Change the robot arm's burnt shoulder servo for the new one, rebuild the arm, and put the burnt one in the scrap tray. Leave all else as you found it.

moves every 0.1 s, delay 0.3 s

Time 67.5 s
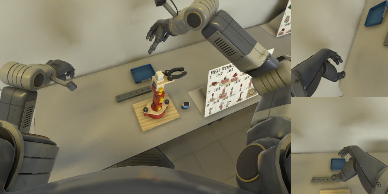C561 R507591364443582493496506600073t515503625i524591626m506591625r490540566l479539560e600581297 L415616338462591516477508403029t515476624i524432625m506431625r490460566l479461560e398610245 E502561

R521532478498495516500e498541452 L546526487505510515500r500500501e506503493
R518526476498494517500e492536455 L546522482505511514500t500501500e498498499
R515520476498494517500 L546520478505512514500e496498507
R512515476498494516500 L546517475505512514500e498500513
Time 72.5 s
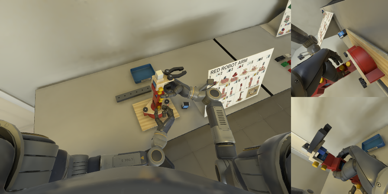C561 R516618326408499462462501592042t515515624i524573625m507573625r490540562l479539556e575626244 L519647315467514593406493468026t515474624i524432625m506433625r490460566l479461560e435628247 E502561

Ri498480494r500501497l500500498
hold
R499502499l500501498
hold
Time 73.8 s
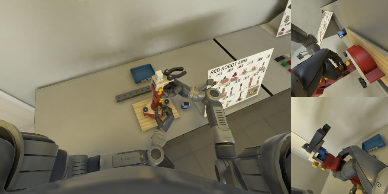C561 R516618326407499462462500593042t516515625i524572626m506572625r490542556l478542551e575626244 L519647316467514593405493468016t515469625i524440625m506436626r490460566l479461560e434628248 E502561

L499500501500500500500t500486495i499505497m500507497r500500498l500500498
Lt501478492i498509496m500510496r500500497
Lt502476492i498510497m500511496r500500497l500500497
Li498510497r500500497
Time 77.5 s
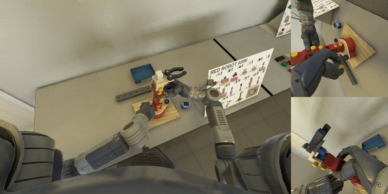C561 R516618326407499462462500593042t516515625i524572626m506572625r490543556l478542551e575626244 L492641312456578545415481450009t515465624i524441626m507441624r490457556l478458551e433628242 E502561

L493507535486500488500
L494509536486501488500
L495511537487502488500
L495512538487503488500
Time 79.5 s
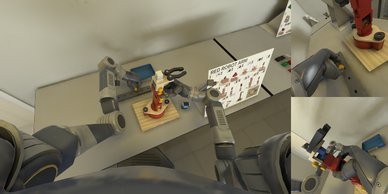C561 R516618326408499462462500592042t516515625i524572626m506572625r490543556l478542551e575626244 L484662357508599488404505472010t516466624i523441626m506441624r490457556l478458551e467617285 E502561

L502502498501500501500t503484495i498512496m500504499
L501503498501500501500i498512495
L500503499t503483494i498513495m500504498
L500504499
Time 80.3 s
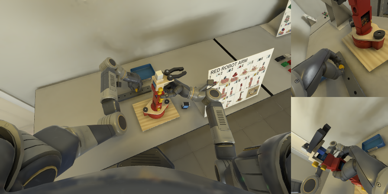C561 R516618326408499462462500592042t516515625i524572626m506572625r490543556l478542551e575626244 L485664357506599489404503473009t516466624i524441625m506442624r490457556l478458551e468617284 E502561

L500505499
L500505499
L499504500
L499502500
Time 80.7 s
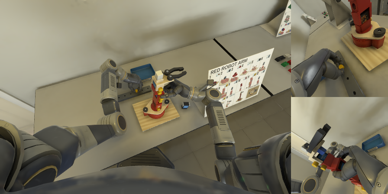C561 R516618326408499462462500592042t516515625i524572626m506572625r490543556l478542551e575626244 L485667357506599489404503473009t515466624i524441625m506441624r490457556l478458551e467617284 E502561

Lt503482493m500505498
L500502499t503479493i498514495m500506498
Lt503479492i498515494
hold
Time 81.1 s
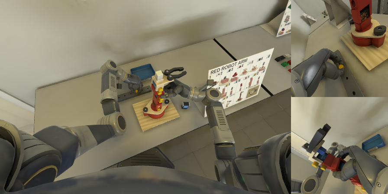C561 R516618326408499462462500592042t516515625i524572626m506572625r490543556l478542551e575626244 L485668357506599489404503473009t516465624i524441626m506441624r490457556l478458551e467617284 E502561

L500500500
hold
hold
hold
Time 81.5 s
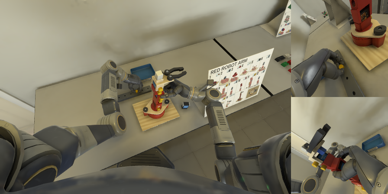C561 R516618326408499462462500592042t516515625i524572626m506572625r490543556l478542551e575626244 L485668357506599489404503473008t516465624i525442625m506441624r490457556l478458551e467617284 E502561

Lt502482494i496511496m500505498
Lt501493498i498505498m500502499
L499501498t500501500i501500500m500499500
Lt500502500i501499500m500498500
Rt500538488 Lt500503500i500498500m500497500
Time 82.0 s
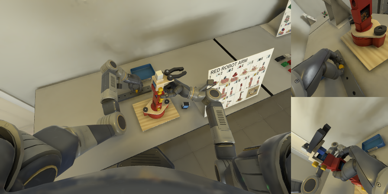C561 R516618326408499462462500592042t516515625i524572626m506572625r490543556l478542551e575626244 L485668357506599489404503473009t515465624i525441625m506441624r490457556l478458551e467617284 E502561

L500501499t500504500i500496500m500496500
Lt500508500i500492499m500492500r500501504l500501503
Lt500509501i499493500m500492501
Lt500509501i498496500m500493501r500502506l501502506
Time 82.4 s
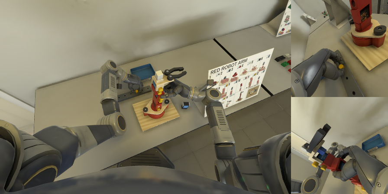C561 R516618326408499462462500592042t515515624i524572626m506572625r490543556l478542551e575626244 L485668357506599489404503473014t515467624i526438626m506438624r490457556l478458551e467617284 E502561

Lt500508501m500497501r500500504l500501503
Lr500499503l500500503
L499499499t500504501r500501504l501501503
L499496499t500497500i500502500m500501500
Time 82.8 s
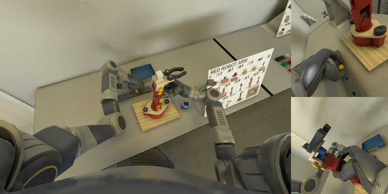C561 R516618326408499462462500592042t515515624i524572626m506572625r490543556l478542551e575626244 L485668357506599489404503473028t515474624i524432625m506430625r490459562l478460556e467617284 E502561

L499489497501500501500t501487498i499505499m500505499r500501500l501500500
L500482494502500501500t501480495i499508498m500508497r500500497l500500497
L501476487504500502500t499502500i500498500m500501500r500500501l500500501
L502473478507500504500t499509502r500500502l500500502
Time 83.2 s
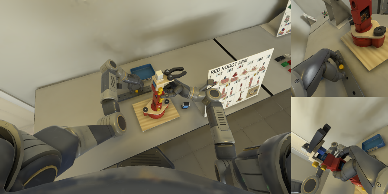C561 R516618326408499462462500592042t515515624i524572626m506572625r490543556l478542551e575626244 L485666356506599489404503473024t516472624i524434625m506431625r490460565l479461559e468618283 E502561

L503474467511500505500l500500502
L504476460514500506500
L506479457516500508500
L507482457517500508500
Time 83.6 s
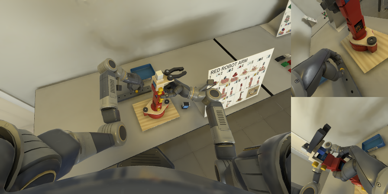C561 R516618326408499462462500592042t515515624i524572626m506572625r490543556l478542551e575626244 L486653345499600504404500473026t515473624i524432625m506433625r490459566l479461559e467623271 E502561

L509486459517501507500
L510490462517501507500
L512494464517501508500
L513497466517501507500
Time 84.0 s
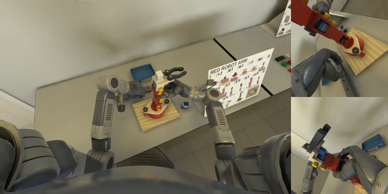C561 R516618326408499462462500592042t515515624i524572626m506572625r490543556l478542551e575626244 L488646330488596526404496473026t515474624i524432625m506433625r490459566l478461559e451629247 E502561

L514500469517501507500
L515502471517501507500
L517504473517501507500
L518506475518501506500e480494508
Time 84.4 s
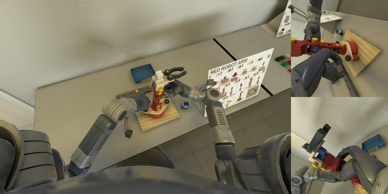C560 R516618326408499462462500592042t515515624i524572626m506572625r490543556l478542551e575626244 L494644317478584550404492472026t515474625i524432625m506433625r490459566l478461559e429626236 E502561

L519509479518501506500
L519510482518501507500
L520511485518501506500
L522512488518501506500
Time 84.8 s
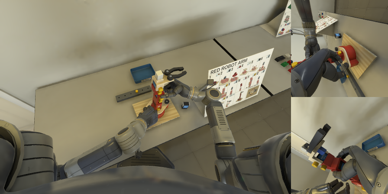C560 R516618326408499462462500592042t515515624i524572626m506572625r490543556l478542551e575626244 L502646307472565570405490472026t515474625i524432625m506433625r490459566l478461559e420623239 E502561

L523513494518501506500
L524513500518502505500
L522511507517502504500
L519509513515501503500
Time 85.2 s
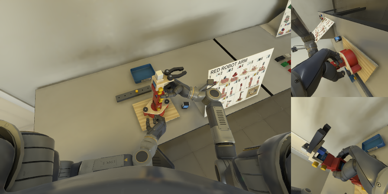C560 R516618326408499462462500592042t515515624i524572626m506572625r490543556l478542551e575626244 L511651302468541585405489470026t515474625i524432625m506433625r490459566l478461559e426626244 E502561

L513506518511501502500
L507503521508501501500
L500501520
L496500516501500500500
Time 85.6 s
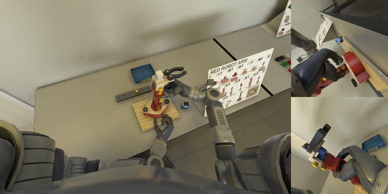C561 R516618326408499462462500592042t515515624i524572626m506572625r490543556l478542551e575626244 L520654309468518593405491469026t515474625i524432625m506433625r490459566l478461559e435628246 E502561

L495500511
L496500507
L497500505
L498500503
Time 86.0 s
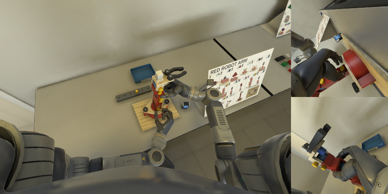C561 R516618326408499462462500592042t515515624i524572626m506572625r490543556l478542551e575626244 L519655315468515593405491469026t515474625i524432625m506433625r490459566l478461559e436629246 E502561

hold
hold
L499499500t500496500i500501501m500502501
L499499500501500500500t500494500i500504500m500504500
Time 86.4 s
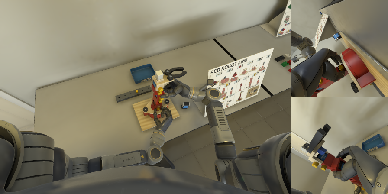C561 R516618326408499462462500592042t515515624i524572626m506572625r490543556l478542551e575626244 L518655317468515594405491469026t515474625i523432625m506433625r490459566l478461559e435628245 E502561

L500499501t500494500i500505500m500505500
L500499501t500494500i500506500m500505500
Lt500494500i500505500m501500500
Lt500499500i500506500
Li500506500m500500499
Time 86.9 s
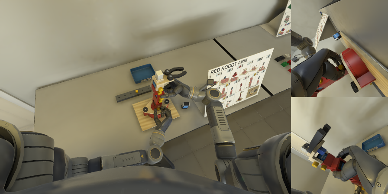C560 R516618326407499462462500593042t515515624i524572626m506572625r490543556l478542551e575626244 L518654317468515594405492469018t515469625i524437626m506436626r490459566l478461559e435628245 E502561

Lt500497499i500502500m500501500
Lt500488496i499504498m499505498r500500499
Lt501479493i498507496m499509496r500500497l501500497
Lt502473490i498511495m499512495
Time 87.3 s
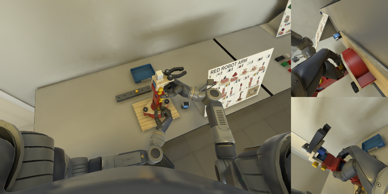C560 R516618326407499462462500593042t515515624i524572626m506572625r490543556l478542551e575626244 L518654317468515594405492469015t515469625i524441626m507436626r490459566l478461559e435628245 E502561

Lr500500497
Lr500500497l501500498
Ll501500498
L500499500r500500497l500500498
L500499499l500500498
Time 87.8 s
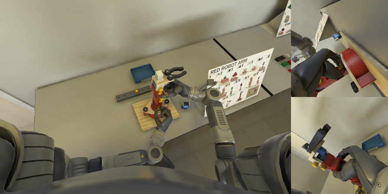C560 R516618326407499462462500593042t515515624i524572626m506572625r490543556l478542551e575626244 L518654317468515594405492469014t515468625i524442625m506435625r490460561l479461556e435628245 E502561

Lr500499497l500500498
L501499498
L501499497r500499498l500499498
hold
L501499497
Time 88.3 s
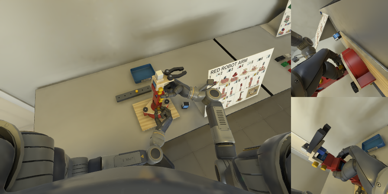C561 R516618326407499462462500593042t515515624i524572626m506572625r490543556l478542551e575626244 L518654317468515594405492469014t515468625i524442625m506435625r490459558l479461553e435628245 E502561

Rt502538489m499482494 L501499496r499499499l500499499
L502499495
L502499494
L504499492
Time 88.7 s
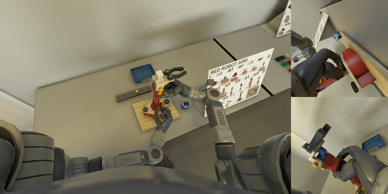C561 R516618326408499462462500592042t515515624i524572626m506572625r490543556l478542551e575626244 L518654317468515594405492469014t515467625i524442625m506435625r490458557l478459551e435628245 E502561

L505499489m500506498r500499499l500499500
L505499487i497512495
L503498486498500500500
L498496486494498499500t503478492m500508497
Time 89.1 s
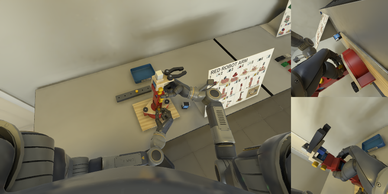C561 R516618326408499462462500592042t515515624i524572626m506572625r490543556l478542551e575626244 L519654314468515594405492469009t515464624i524441625m506440624r490458556l478459551e436629246 E502561

L492494486491497498500
L487491487488496498500
R499502499 L483489489485494497500
L482489491483494496500
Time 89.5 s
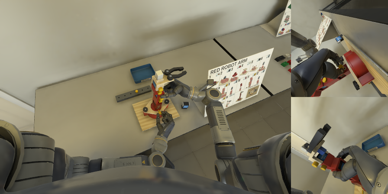C561 R516618326407499462462500593042t515515624i524572626m506572625r490543556l478542551e575626244 L519653308466522591406491468009t515464624i524440625m506439625r490457556l478458551e435628246 E502561

L482489494483494496500
L481489497483494496500
L481489500483493495500
L481490504484493494500
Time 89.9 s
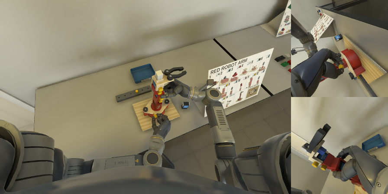C561 R516618326407499462462500593042t515515624i524572626m506572625r490543556l478542551e575626244 L511649304461546580408487463009t515464624i524440625m506439625r490457556l478458551e431627244 E502561

L481492506484494494500i498514495
L481493509483494494500
L481493512483494493500
L482494515484495492500
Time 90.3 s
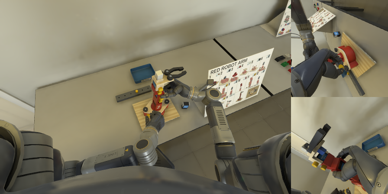C561 R516618326407499462462500593042t515515624i524572626m506572625r490543556l478542551e575626244 L502646305459570559411484457008t515464624i524441625m506439625r490457556l478458551e429627241 E502561

L482496518484496492500
L481497521484496491500
L480498523485496491500
L480501527485497490500
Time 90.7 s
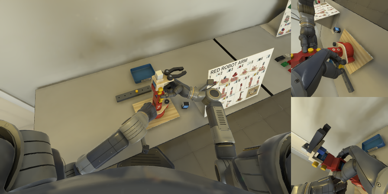C561 R516618326407499462462500593042t515515624i524572626m506572625r490543556l478542551e575626244 L494644312465586536412484455008t515464624i525441625m506439625r490457556l478458551e434628239 E502561

L480503530485498489500
L478505533485499489500
L477507536486500488500
L475511538487502487500e531494542
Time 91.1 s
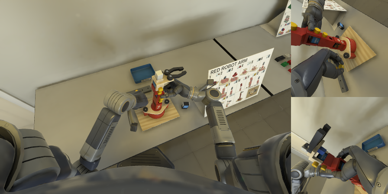C561 R516618326407499462462500593042t515515624i524572626m506572625r490543556l478542551e575626244 L485645324478597514412487455008t515464624i525441625m506439625r490457556l478458551e446629244 E502561

L473515539489504487500
L474519536491506488500
L474522532493508490500
L478522524496507492500t504479492i496514495
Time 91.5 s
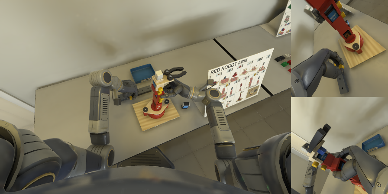C561 R516618326407499462462500593042t515515624i524572626m506572625r490543556l478542551e575626244 L475652340498600495408496461008t515464624i525441625m506439625r490457556l478458551e459627263 E502561

Rt500538489i498480494 L484519516498505494500
L491514508500503497500
L497509503
L500505500
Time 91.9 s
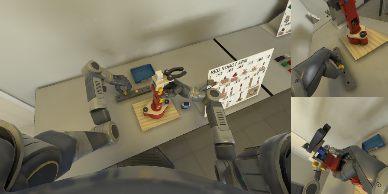C561 R516618326407499462462500593042t515515624i524572626m506572625r490543556l478542551e575626243 L467660349509599488405505469009t515464624i524440626m506439625r490457556l478458551e459622279 E502561

hold
L500500499500501500500
hold
hold
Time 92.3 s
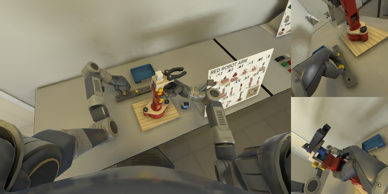C561 R516618326408499462462500593042t515515624i524572626m506572625r490543556l478542551e575626244 L466662350509599489405505470009t515464624i523440626m506440625r490457556l478458551e459622280 E502561

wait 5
L500500499
L500501498501499501500
L499502498
L499502498502500501500
L499503498
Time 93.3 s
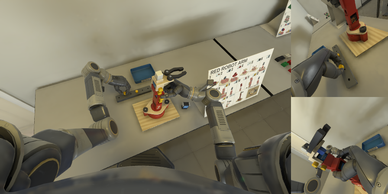C561 R516618326408499462462500592042t515515624i524572626m506572625r490543556l478542551e575626244 L466663350509599489405505471009t515464624i523440626m506440625r490457556l478458551e459622279 E502561

L500504499t502479492i498516494m500507497
L500504500
L499504500
L499504499
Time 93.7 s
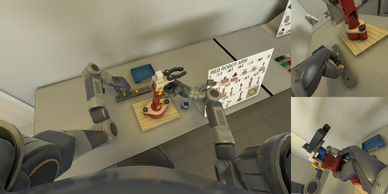C561 R516618326408499462462500592042t515515624i524572626m506572625r490543556l478542551e575626244 L466664349508599491405505470009t515464624i523440626m506440625r490457556l478458551e459623278 E502561

L500504499
L500505499
L500505499
L500504499
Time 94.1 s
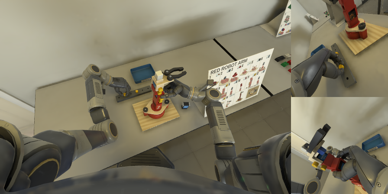C561 R516618326408499462462500592042t515515624i524572626m506572625r490543556l478542551e575626244 L466666349508599491405505470008t515464624i525442625m506439625r490457556l478458551e458623278 E502561

L500503500
L500502500
hold
hold
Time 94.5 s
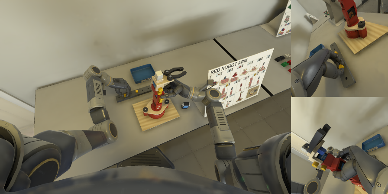C561 R516618326408499462462500592042t515515624i524572626m506572625r490543556l478542551e575626244 L466668349508599491405505470008t515464624i525442625m506440625r490457556l478458551e458623278 E502561

L500500500
hold
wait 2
Lt504479492
hold
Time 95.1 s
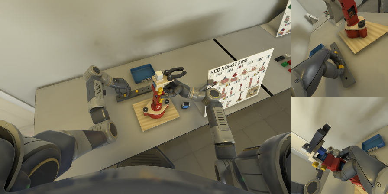C561 R516618326408499462462500592042t515515624i524572626m506572625r490543556l478542551e575626244 L466668350508599491405505470008t515464624i525442625m506440625r490457556l478458551e458623278 E502561

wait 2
R500501499 Lt503485495i497510496m500505498
R500499499 L499500499t501496499i499503499m500502500
R500497499 L499499499t500501500i500499500m500499500
R500494499t502538489 L500496498t500502500i500498500m500498500
R500490499 L501490498t500503500i500497500m500496500
R499488499t506538489 L503484498501499501500t500504500i500495500m500495500r500500501
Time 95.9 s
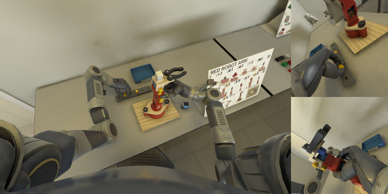C561 R516618326408500462462501592042t513515624i524572625m505572626r490543556l478542551e575626244 L466668349507599491405504470012t515466625i525440626m506439625r490457556l478458551e458623278 E502561

R499488499 L510478496502499502500t500513499i500488499m500487500r500501502l500501501
R500486499 L518475493502498503500t500518500i499482500m500482501r500502506l501502505
R503484501500501500500 L527473490503498504500i499486500m500487500r500501504l501501504
R505482504500503500500 L534473487503498504500m500495500r500503504l501501505
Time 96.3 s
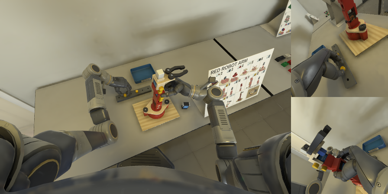C561 R516613326408500462462501592042t513515624i524572625m505572626r490543556l478542551e576626244 L469660348505600493405503469030t515475624i525431625m506428625r490458557l478459552e459623276 E502561

R510479509500507501500 L538475484503497503500r500502504l500501504
R514477514500509501500e510496502 L540477482503497502500l501502503
R519475519500512500500e514494504 L541479480502498501500l500500502
R522473522500514500500t506538489m500481493 L541482477501499500500r500499501l500500501
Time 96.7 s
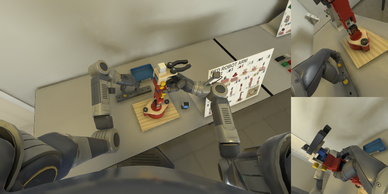C561 R518606329406499467467501594042t513515624i524572625m505572626r490543556l478542551e578625245 L482650344500600497406499466051t515486625i524420625m506419625r490461563l478460557e461625269 E502561

R524472524500515500500 L541484476501499499500r500499501l500500501
R523472524500515500500 L541486475501499498500r500499501
R520475521500513501500 L536489476
R516479517500511501500 L530491479r500500501
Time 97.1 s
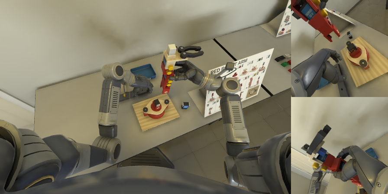C561 R529593341401500489489501599042t513515624i524572625m506572626r490543556l478542551e584623247 L503641333500600500407500463052t515487625i524420625m506420625r490460565l478461559e462627262 E502561

R511484513500508500500t507539489 L522493485500500499500
R507489508500506500500 L513496491
L505498495
R500498500
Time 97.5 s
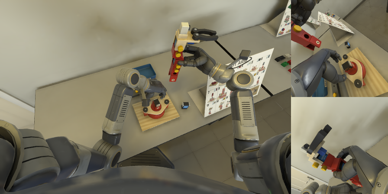C561 R536585349400500503503501600042t514515624i524572625m506572626r490543556l478542551e588620250 L515638325501600500407501463052t515487625i524420625m506420625r490460566l478461560e463627260 E502561

hold
L499500499
hold
hold
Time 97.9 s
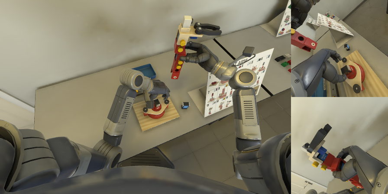C561 R536585350400499505505501600042t515515624i524572625m506572626r490543556l478542551e589620250 L516637325501600500407501463052t515487625i524420625m506420625r490460566l478461560e463627259 E502561

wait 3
L498502499t500495500i500505500m500505500
L498506499501499500500
L498510499t500495500i500505500m500505500
L499513498t500495500i500505500m500505500
L498514498t500495500i500505500m500505500
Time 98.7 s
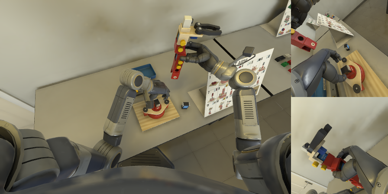C561 R536585350400499505505501600042t515515624i524572625m506572626r490543556l478542551e589620250 L516638325501600500407501463047t515484625i524422625m506422625r490460566l478461560e462627258 E502561

L498512499t500495500i500505500m500505500
L499508499t500495500i500505500m500505500
L499504499t500495500i500505500m500505500
L499501499t500494500i500505500m500505500
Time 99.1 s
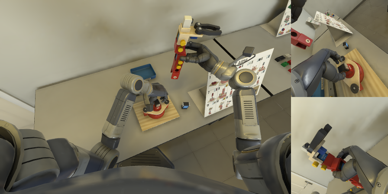C561 R536585350400499505505501600042t515515624i524572625m506572626r490543556l478542551e589620250 L515645325501600501407501462033t515478625i524429625m506429625r490460566l478461560e459628256 E502561

Lt500494500i500506500m500505500
Lt500499500i500506500m500505500
Lt500497499i500501500m500501500
Lt501489497i499504498m500503498r500500499l501500499
